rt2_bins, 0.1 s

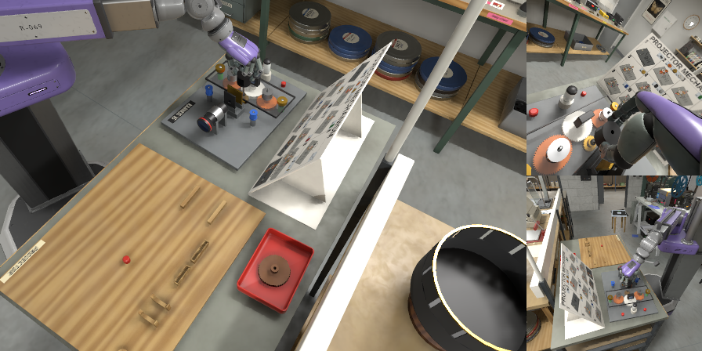R 369 595 120, 0 0 -100, 75 66 0, 34, tips 15 21 122, 24 69 123, 6 70 123, -8 29 71, -17 31 62. Base. Camera 1033 111 842, -42 37 -83, 59 80 6

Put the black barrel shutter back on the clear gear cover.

0 128 128 127 128 128 128 202 128 127 128 128 129 128 128 128 128 128 129 128 128 128 129 128 128 128
